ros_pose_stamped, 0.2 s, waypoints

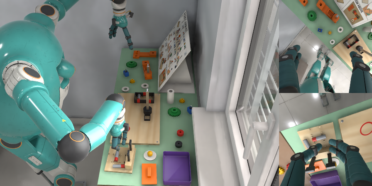R 365 -237 68, 0 0 -100, 37 93 0, 18, tips 0 -18 146, 12 17 147, -12 17 147. L 397 269 261, 0 0 -100, 60 -80 0, 126, tips 0 75 145, 12 -74 147, -12 -74 147. Base. Camera 414 -1147 1114, 3 76 -65, 100 -7 -3
right_pose: {position: {x: 0.3645, y: -0.2368, z: 0.0682}, orientation: {x: 0.191, y: 0.982, z: 0.001, w: 0.001}}
right_gripper: {position: 0.0175}
right_thumb: {thumb_x: 0.0000, thumb_y: -0.0178, thumb_z: 0.1456}
right_index: {index_x: 0.0115, index_y: 0.0167, index_z: 0.1472}
right_middle: {middle_x: -0.0115, middle_y: 0.0169, middle_z: 0.1471}
left_pose: {position: {x: 0.3971, y: 0.2694, z: 0.2609}, orientation: {x: 0.949, y: 0.317, z: 0.000, w: 0.000}}
left_gripper: {position: 0.1261}
left_thumb: {thumb_x: 0.0000, thumb_y: 0.0751, thumb_z: 0.1454}
left_index: {index_x: 0.0115, index_y: -0.0740, index_z: 0.1466}
left_middle: {middle_x: -0.0115, middle_y: -0.0740, middle_z: 0.1465}
base: {forward: 0.0000, left: 0.0000, turn_left: 0.000}

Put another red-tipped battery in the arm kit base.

right_pose: {position: {x: 0.3572, y: -0.2560, z: 0.0592}, orientation: {x: 0.174, y: 0.985, z: 0.001, w: 0.001}}
right_gripper: {position: 0.0179}
right_thumb: {thumb_x: 0.0000, thumb_y: -0.0186, thumb_z: 0.1452}
right_index: {index_x: 0.0115, index_y: 0.0160, index_z: 0.1471}
right_middle: {middle_x: -0.0115, middle_y: 0.0162, middle_z: 0.1470}
left_pose: {position: {x: 0.3972, y: 0.2694, z: 0.2607}, orientation: {x: 0.949, y: 0.317, z: 0.000, w: 0.000}}
left_index: {index_x: 0.0115, index_y: -0.0741, index_z: 0.1465}
left_middle: {middle_x: -0.0115, middle_y: -0.0741, middle_z: 0.1465}
base: {forward: 0.0002, left: 0.0001, turn_left: 0.000}
